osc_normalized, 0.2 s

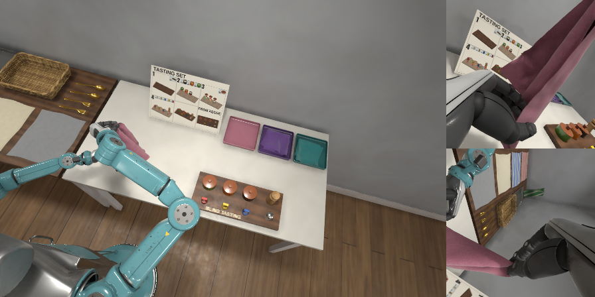R 562 -27 1252, 79 -2 -61, 2 100 0, 0, tips 16 39 126, 22 48 125, 7 46 125. L 535 -12 1001, -10 -97 -24, -99 10 0, 21, tips 15 -29 125, 21 -65 126, 4 -65 125. Base. Camera 171 -463 2051, 46 3 -89, 25 -96 10

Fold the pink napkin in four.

[0.000, 0.000, 0.000, 0.000, 0.000, 0.000, 0.99, 0.000, 0.000, 0.000, 0.000, 0.000, 0.000, 0.000, 0.000, 0.000, 0.012, -0.006, 0.001, 0.000, 0.000, 0.000, 0.69, 0.000, 0.003, 0.000, 0.000, -0.002, 0.000, 0.000, -0.010, 0.006, 0.000, 0.000, 0.000]
